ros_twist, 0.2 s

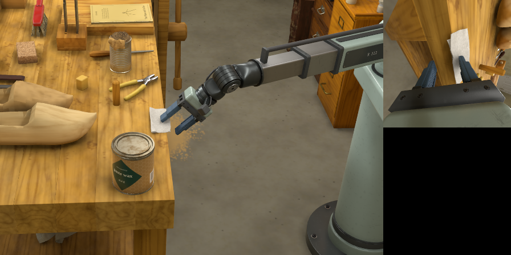R 881 343 -9, 71 0 -70, 70 0 71, 55. Camera 1031 1923 1074, -11 -82 -57, -99 10 5

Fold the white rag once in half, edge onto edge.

twist: {linear: {x: 0.033, y: 0.001, z: 0.025}, angular: {x: 0.00, y: 0.00, z: 0.00}}
gripper: {position: 0.054}
